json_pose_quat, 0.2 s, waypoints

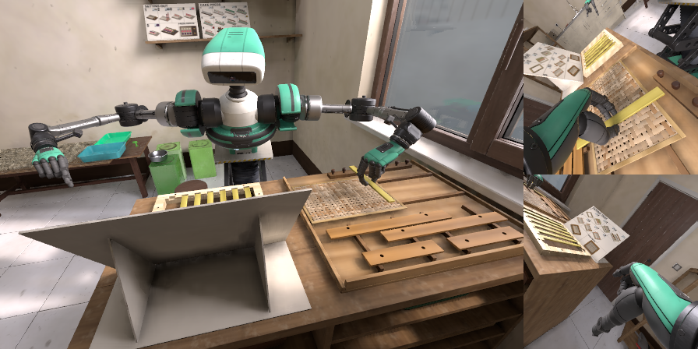R 413 -556 112, 38 30 -88, 69 54 48, 72, tips 15 -12 123, 15 105 124, 6 44 74, -10 40 66, -21 39 60. L 479 406 70, 1 -3 -100, -10 99 -3, 16, tips 15 -32 124, 24 -63 125, 6 -63 125, -10 -41 57, -22 -41 52. Base. Camera 1102 19 476, -87 5 -49, 9 100 -4
{"right": {"position": [0.413, -0.556, 0.112], "rotation": [0.110, 0.424, 0.871, 0.224], "gripper": 0.072, "thumb": [0.015, -0.012, 0.123], "index": [0.015, 0.105, 0.124], "middle": [0.006, 0.044, 0.074], "ring": [-0.010, 0.040, 0.066], "little": [-0.021, 0.039, 0.060]}, "left": {"position": [0.479, 0.406, 0.070], "rotation": [0.003, -0.048, 0.999, -0.017], "gripper": 0.016, "thumb": [0.015, -0.032, 0.124], "index": [0.024, -0.063, 0.125], "middle": [0.006, -0.063, 0.125], "ring": [-0.010, -0.041, 0.057], "little": [-0.022, -0.041, 0.052]}, "base": [0.000, 0.000, 0.000]}

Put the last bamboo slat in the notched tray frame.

{"right": {"index": [0.015, 0.106, 0.124]}, "left": {"position": [0.483, 0.350, 0.069], "rotation": [0.004, -0.048, 0.998, -0.032], "gripper": 0.001, "thumb": [0.016, -0.041, 0.121], "index": [0.023, -0.057, 0.123], "middle": [0.006, -0.059, 0.123], "little": [-0.021, -0.041, 0.051]}}
